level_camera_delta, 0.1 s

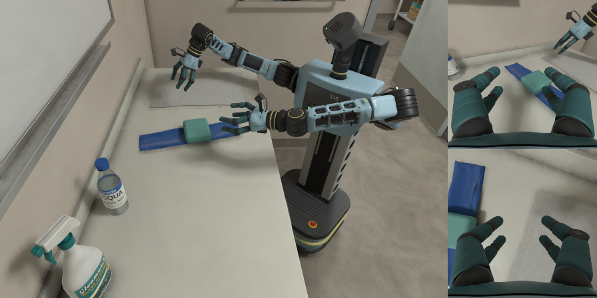R -185 628 1139, -46 86 -20, -40 0 92, 59, tips 19 -38 131, 19 38 131, -19 38 131, -19 -38 131. L 24 576 815, -89 20 40, 41 0 91, 69, tips 19 42 131, 19 -43 131, -19 -42 131, -19 43 131. Camera 1657, 0 66 75, 100 -1 0

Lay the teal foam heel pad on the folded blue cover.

done
